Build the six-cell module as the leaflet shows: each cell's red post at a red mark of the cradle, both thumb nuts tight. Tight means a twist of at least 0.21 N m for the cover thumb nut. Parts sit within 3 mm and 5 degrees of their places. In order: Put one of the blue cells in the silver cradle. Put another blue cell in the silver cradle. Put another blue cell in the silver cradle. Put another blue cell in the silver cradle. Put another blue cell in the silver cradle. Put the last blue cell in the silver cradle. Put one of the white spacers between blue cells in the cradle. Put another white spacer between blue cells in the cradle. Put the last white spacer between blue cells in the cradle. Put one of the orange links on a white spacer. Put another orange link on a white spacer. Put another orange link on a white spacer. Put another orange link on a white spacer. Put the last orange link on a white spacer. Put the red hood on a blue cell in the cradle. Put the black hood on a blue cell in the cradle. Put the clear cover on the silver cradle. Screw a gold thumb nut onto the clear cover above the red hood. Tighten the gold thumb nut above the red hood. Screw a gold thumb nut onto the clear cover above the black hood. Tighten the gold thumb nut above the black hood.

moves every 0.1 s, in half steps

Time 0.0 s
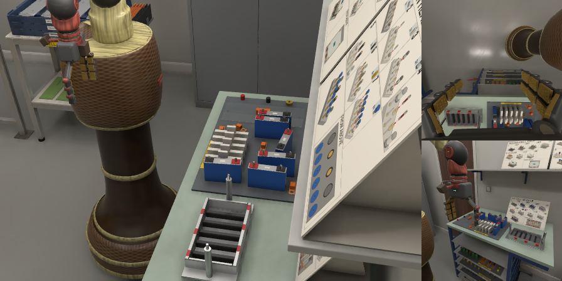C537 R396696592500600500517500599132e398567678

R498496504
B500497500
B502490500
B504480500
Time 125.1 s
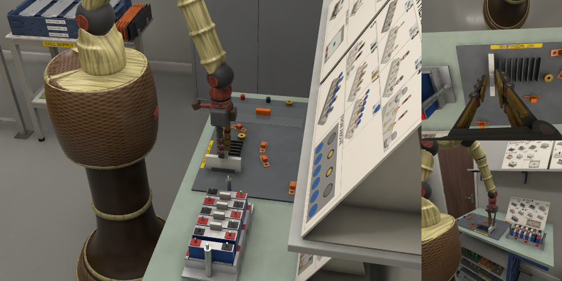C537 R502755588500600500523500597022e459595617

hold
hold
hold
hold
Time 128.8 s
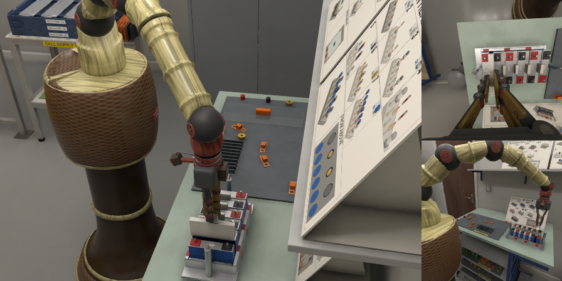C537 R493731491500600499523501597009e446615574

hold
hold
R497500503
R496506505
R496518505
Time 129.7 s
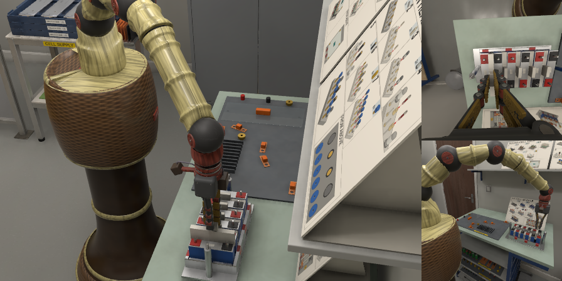C537 R493740491500600500523500597009e447620572

R497540503
R497536503
R497532503
R498522504
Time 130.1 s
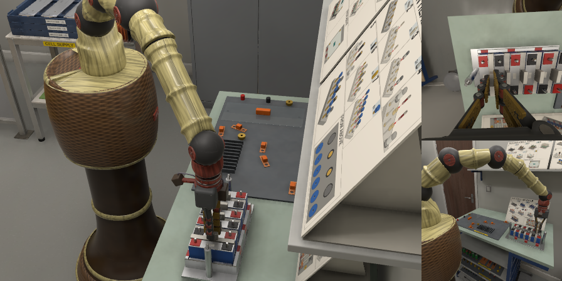C537 R492749491500600500523500597009e448625570

R498510504
R498502504
hold
hold
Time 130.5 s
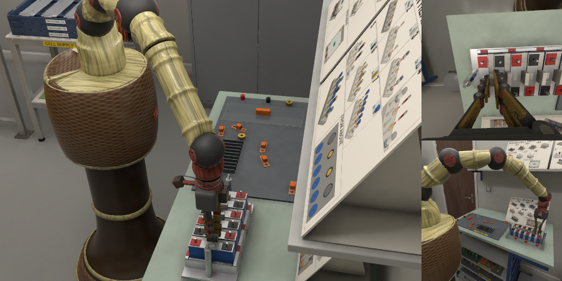C537 R492750491500600499523501597009e449626570

R498502504501500498513
hold
hold
hold
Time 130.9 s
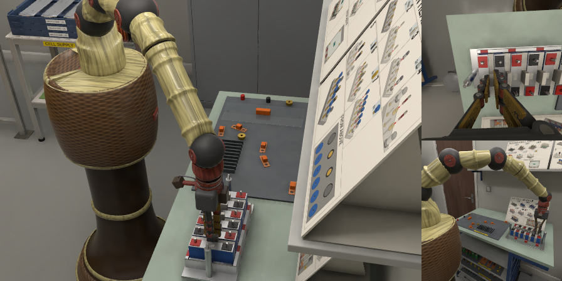C537 R492750491500600500523500597009e449626570

hold
hold
hold
R497492503
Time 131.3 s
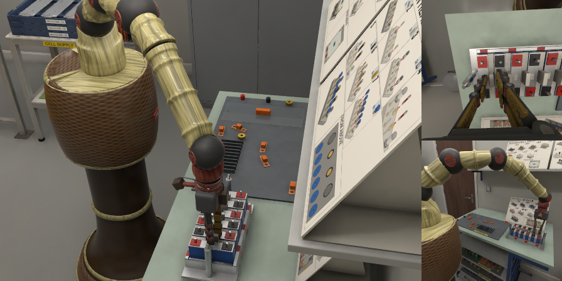C537 R493751491500600500523500597022e448626570

hold
hold
hold
R499482502500500500506
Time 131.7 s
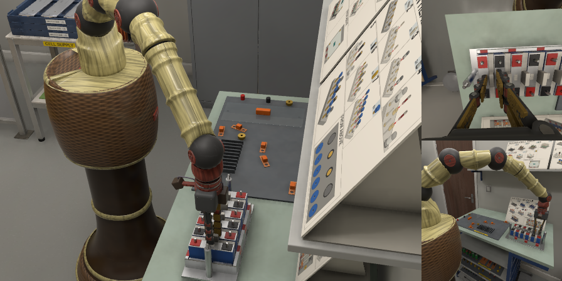C537 R492750491500600500523500597022e448626570

R498466504
R499436506
R502422516500502500500
R512432538500510500500
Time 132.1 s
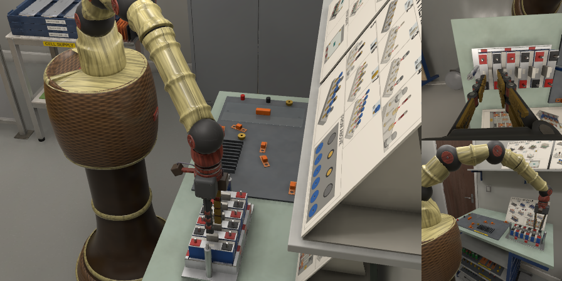C537 R493738493501600500524500597028e447619573

R524462565500520500500
R539486596500528500500
R548492615500534500500
R549496628502538501500
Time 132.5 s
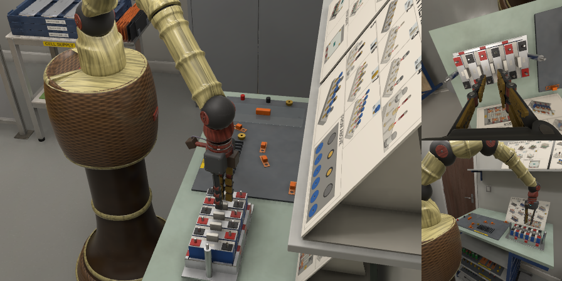C537 R502736513500600499544501590028e450608583

R548494630502538501500
R549494628502538501500
R550494626502538501500
R550498626503538499500
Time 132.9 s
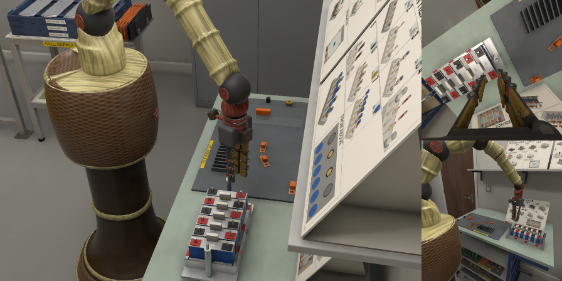C537 R512735539500600499567501574028e456600597

R551498629501538498500
R551496629500538500500
R551494629502538501500
R549500628503538499500
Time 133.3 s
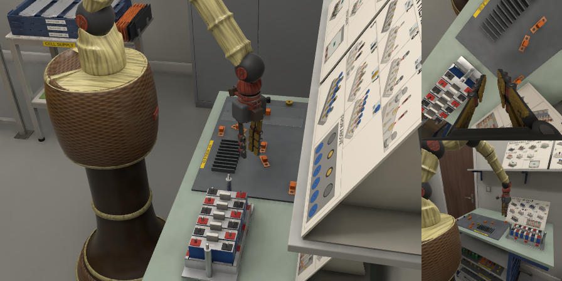C537 R523736565499600499585501553028e461595610

R548508626503538499500
R548526621501536498500
R545548616501534498500
R538572597503530499500
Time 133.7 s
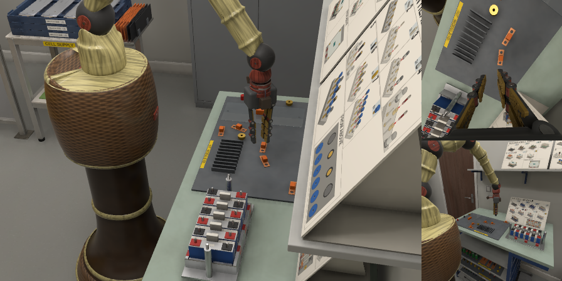C537 R533743590500600499595501530028e468596622

R528584576503524499500
R516582544
R505568519501506498500
R498542504
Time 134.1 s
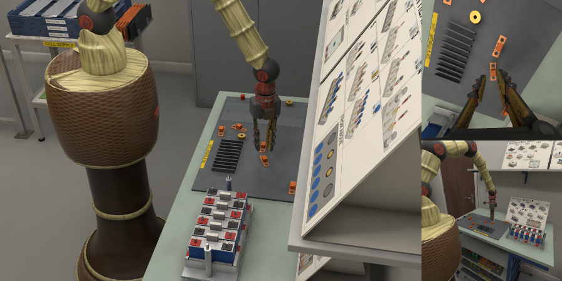C537 R537759598499600499598501521028e477606624

R496520500
R498504499
hold
hold
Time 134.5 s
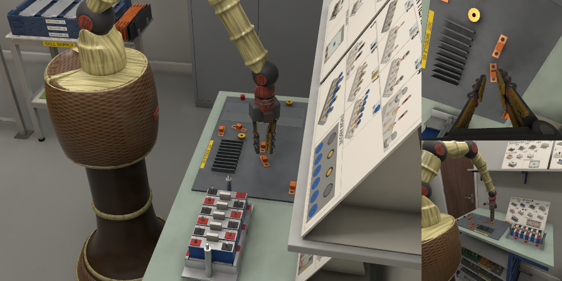C537 R536761598500600500598500521028e478608624

R502504501
R505514502
R504530502
R502540501
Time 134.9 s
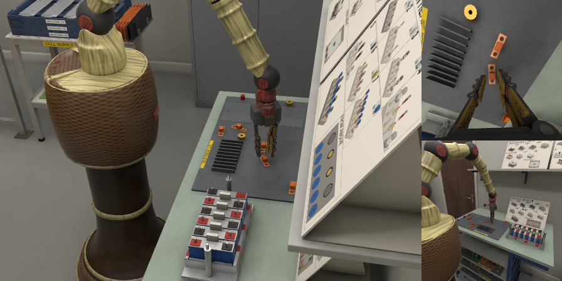C537 R538766598500600500598500521028e480611623

R500534500
R497520501
R499504502
hold
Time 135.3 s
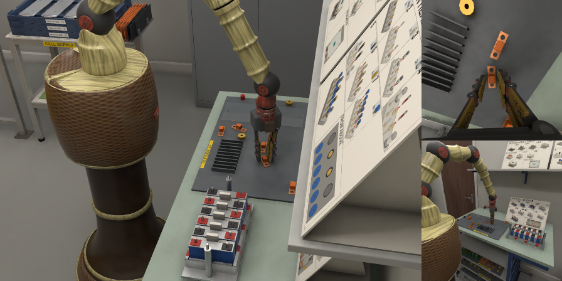C537 R538770598500600500598500521028e482615623

R497496501
R497498501500502500472
hold
Re512500497
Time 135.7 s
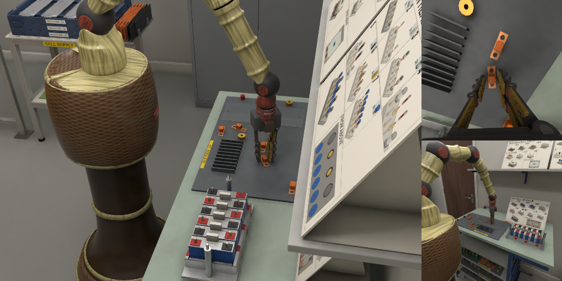C537 R538770598500600500598500520028e482615622

hold
hold
hold
hold
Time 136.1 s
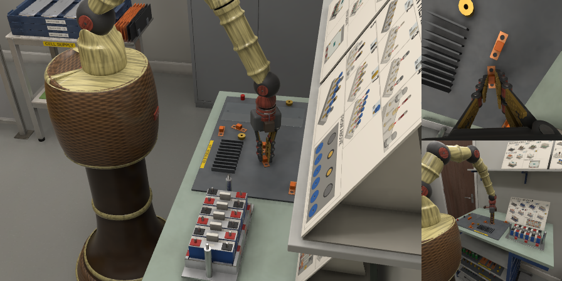C537 R538770598500600500598500520016e482615622

hold
hold
hold
hold
hold
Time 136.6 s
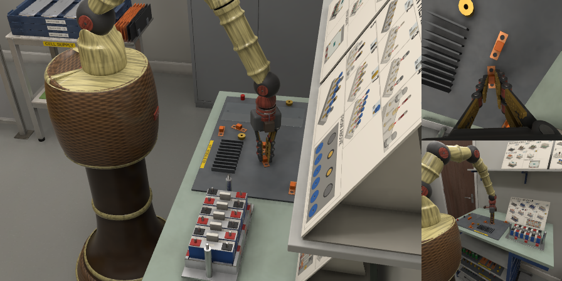C537 R538770598500600500598500520015e482615622

R498484499
R495466496
R486432483500502500500
R472404468500506500500
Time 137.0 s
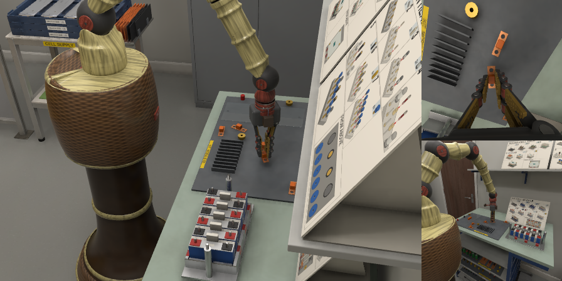C537 R536761595500600500598500519015e479610622

R460388446500512500500
R446390428500514500500
R438402416501516503500
R433416408501518503500
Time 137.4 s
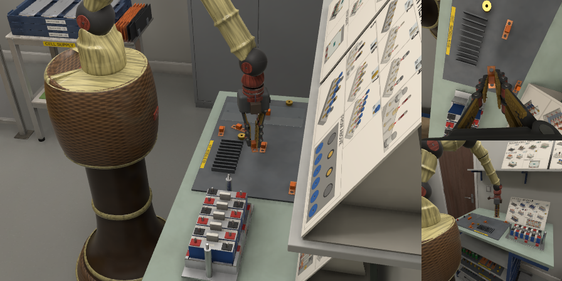C537 R525740581501600500600499509015e466595619

R428446401499520502500
R422472394499522502500
R417490390499522502500
R418494388499522502500
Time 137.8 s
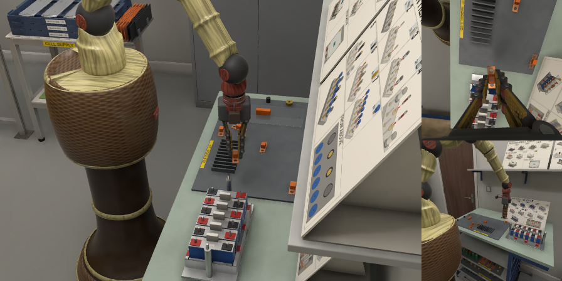C537 R510735558501600501600499494015e455591609

R417496390497524501500
R418498392497522501500
R431500409497518501500
R445504430499514502500
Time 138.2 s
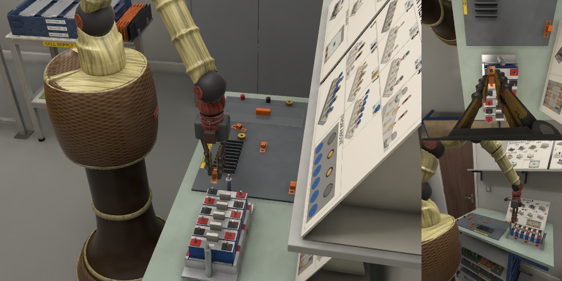C537 R495735537501600501598499480015e447593598

R467522461499510502500
R486534483497504501500
R495536498
R497522501
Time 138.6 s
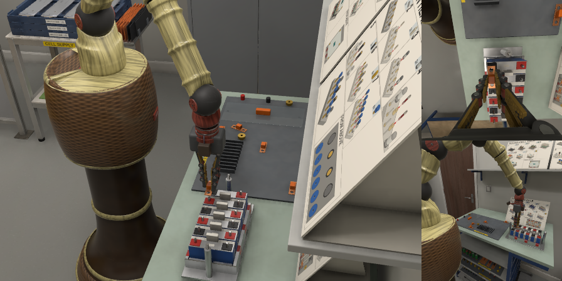C537 R492742533500600500597500477015e447598593

R497508503
hold
hold
hold
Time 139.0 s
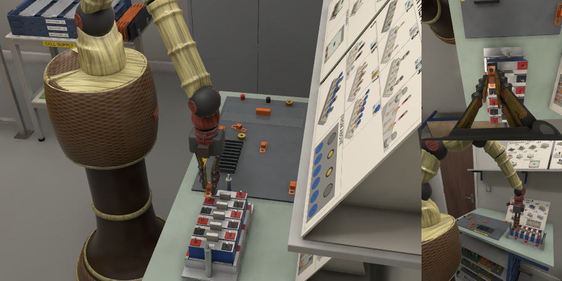C537 R491743533500600500597500477015e448599593

R501500503
R501504503
R501512503
R501516503
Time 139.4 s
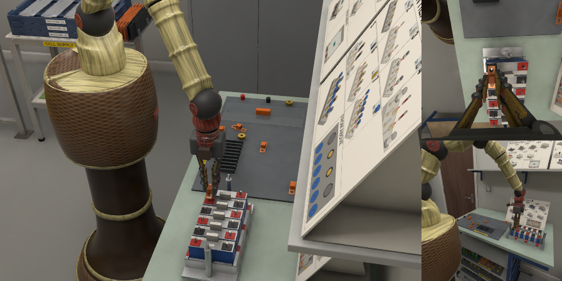C537 R492745533500600500597500477015e448600592

R499520502
R499518502
R497514503
R498508504
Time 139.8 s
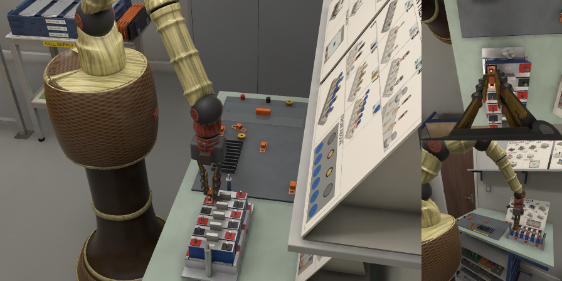C537 R492749533500600500597500477015e449603591

hold
hold
R498502504500500500510
R497502503500500500508
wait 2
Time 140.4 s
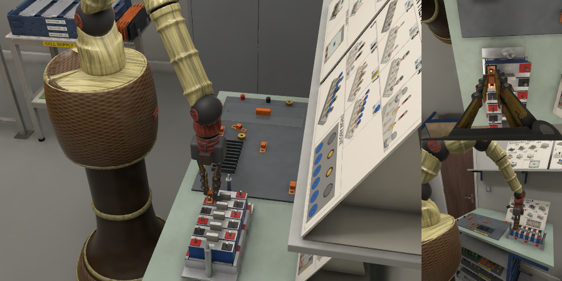C537 R492749533500600500597500477015e450603591

hold
R499500502
hold
hold
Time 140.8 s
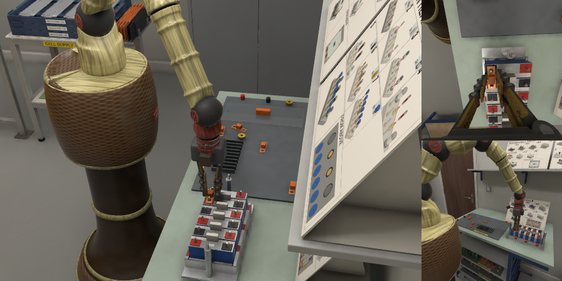C537 R492750533500600500597500477023e450603590

hold
hold
hold
R497484503
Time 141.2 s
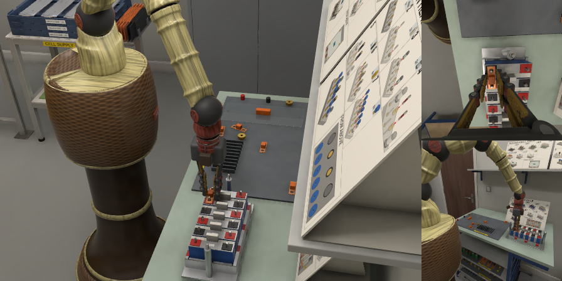C537 R492750533500600500597500477023e450603591

R498466504500500500505
R501440503
R508426508
R530438515500498500500
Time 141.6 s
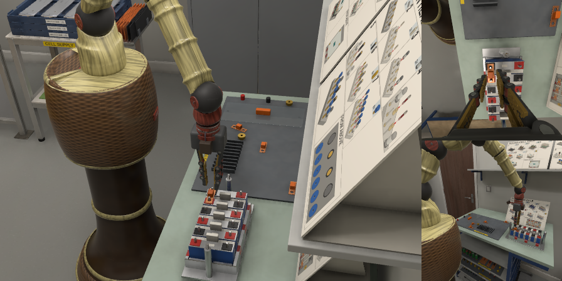C537 R493738534500600500597500477026e447597594

R555466528
R586490542500498500500
R609496550500498500500
R618498556500496500500
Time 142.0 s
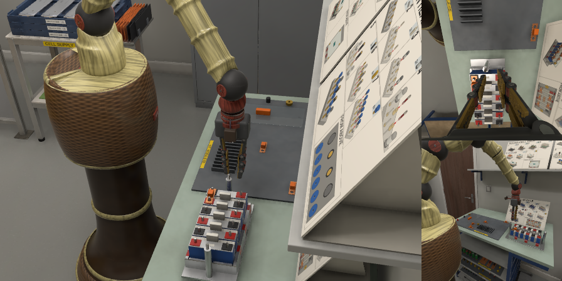C537 R513736542500600500598500479028e455598599

R618498556
R616502555501498498500
R616508555501496498500
R611530555
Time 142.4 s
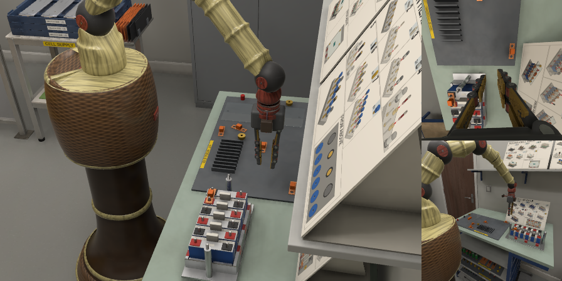C537 R537737554499600500598501482028e468604604

R608550552499498497500
R588574543499498497500
R567582531
R535578520
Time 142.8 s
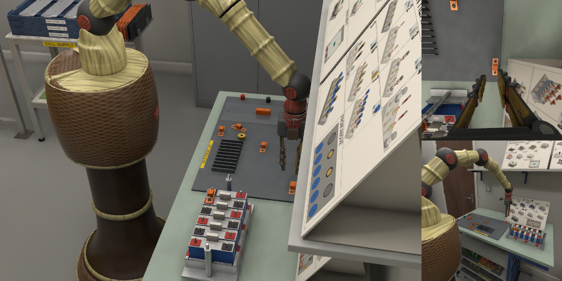C537 R555753561499600500598501483028e482620607

R511564509
R498540504
R495518502
R497504501
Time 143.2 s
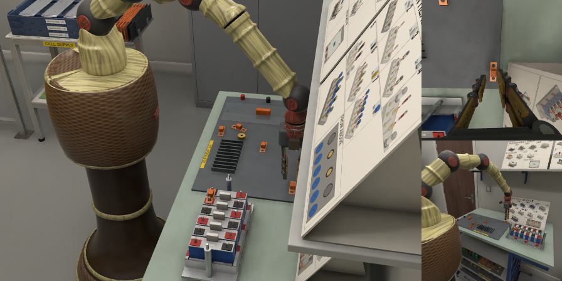C537 R556761562500600500598500483028e485627606

hold
hold
hold
R501502503500504500500
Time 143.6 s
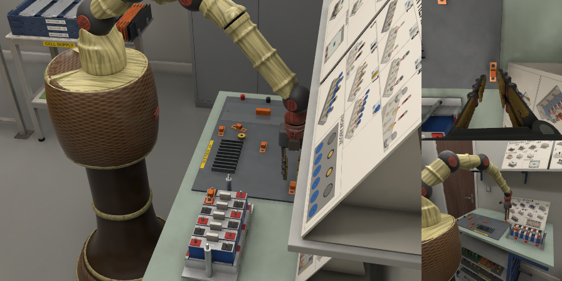C537 R556761562500600500598500482028e485627606

R505510504500508500500
R505526504500508500500
R503538503500506500500
R498534504500504500500
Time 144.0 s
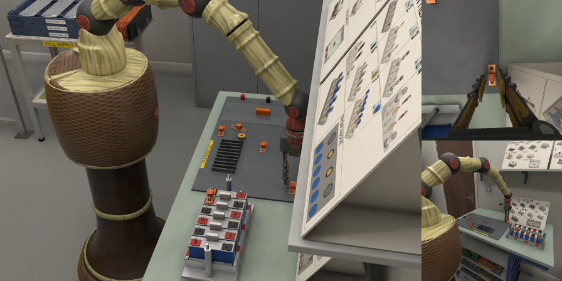C537 R557768562500600500597500477028e486632605

R499520502
hold
R497498503
hold
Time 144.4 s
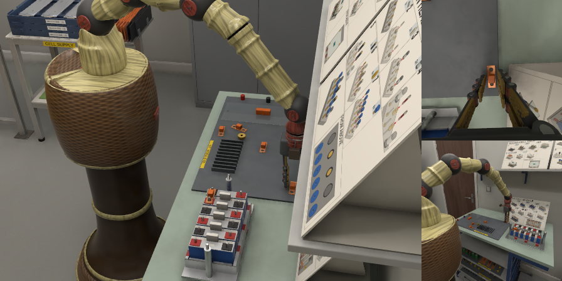C537 R557770562500600500597500477028e487634605

R498496504500500500472
hold
hold
hold
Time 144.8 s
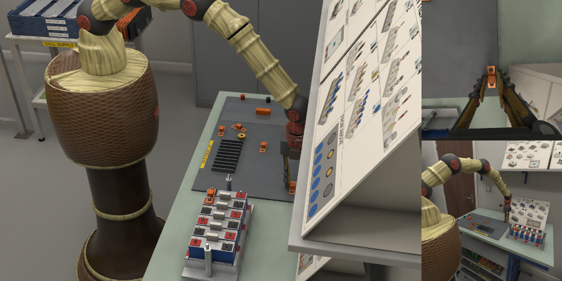C537 R557770562500600500597500477020e487634605

hold
hold
hold
hold
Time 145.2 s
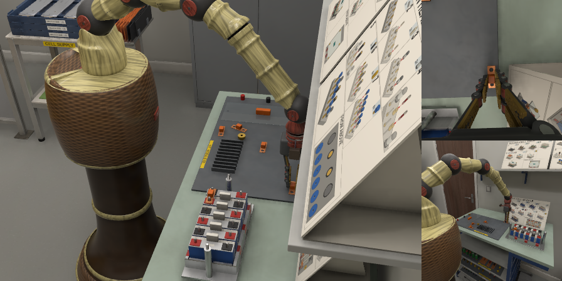C537 R557770562500600500597500477015e487634605

hold
hold
R497486501
R494468499
R483434488
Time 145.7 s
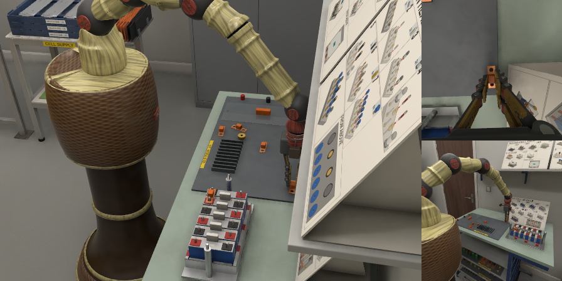C537 R557768562500600500597500477015e486632605

R467406475
R449390456
R434394441
R420416428
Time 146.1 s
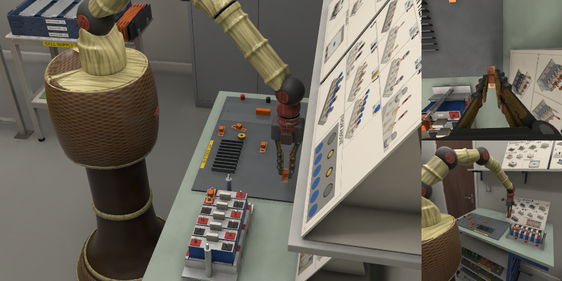C537 R548748554501600500597499477015e477617603

R413442419
R407470414
R403486412
R401496413
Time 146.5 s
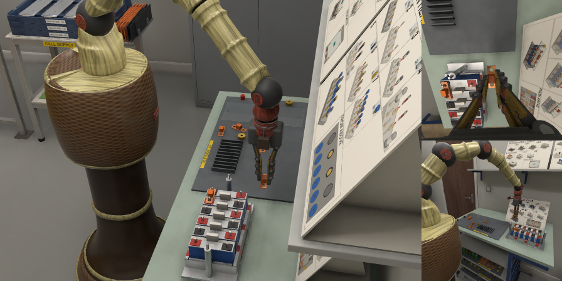C537 R529741536500600500597500477015e466611595

R404496415
R419494430
R438496447
R464502471
